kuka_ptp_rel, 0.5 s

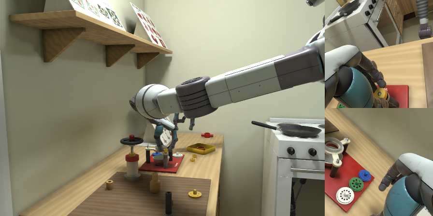R joints 79 66 -72 101 68 -49 16, 728 -358 165, 0 0 -100, 93 38 0, 38, tips 22 18 153, 21 98 155, 8 54 93. L joints 88 10 -80 55 108 -90 -98, 731 -78 116, 0 1 -100, 77 63 1, 21, tips 22 -35 153, 34 -76 155, 9 -78 155. Torso joints 523. Base. Camera 281 1089 457, 37 -92 -12, -93 -37 -1

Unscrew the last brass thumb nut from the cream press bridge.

R: PTP_REL {A1 0.05, A2 0.07, A3 0.05, A4 -0.01, A5 0.13, A6 0.04, A7 -0.12}
R: GRIP(37.8)
L: PTP_REL {A1 -2.30, A2 11.12, A3 -0.08, A4 18.70, A5 -7.57, A6 25.39, A7 41.11}
L: GRIP(2.9)
L: SET_thumb({thumb_x 1.3, thumb_y -8.8, thumb_z -2.4})
L: SET_index({index_x -0.6, index_y 4.4, index_z -1.2})
L: SET_middle({middle_x -0.4, middle_y 3.7, middle_z -1.1})
